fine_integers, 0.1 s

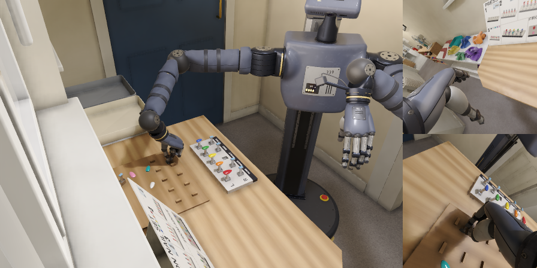R 356 -547 26, 11 -13 -98, -62 77 -18, 0, tips 15 39 124, 17 51 125, 7 44 67, -10 41 60, -22 41 54. L 527 24 276, 0 0 -100, -100 0 0, 96, tips 15 12 123, 21 -106 124, 4 -106 125, -13 -107 122, -28 -104 102. Base. Camera 1306 -228 873, -79 -16 -59, -18 98 -2
35632,-54653,2635,-10212,28951,-2544,0,1523,3893,12428,1741,5061,12533,657,4367,6748,-980,4113,6025,-2173,4051,5424,52685,2442,27639,-22217,22211,-1,9600,1508,1200,12309,2108,-10568,12423,399,-10622,12529,-1253,-10688,12155,-2813,-10440,10220,0,0,0

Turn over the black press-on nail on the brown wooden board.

35515,-54745,2614,-10238,29002,-2545,0,1565,4478,12254,1790,4678,12405,655,4368,6739,-984,4123,6018,-2149,4054,5410,52706,2398,27634,-22217,22212,8,9600,1508,1200,12309,2108,-10568,12423,399,-10622,12529,-1253,-10688,12155,-2813,-10441,10220,0,4,0
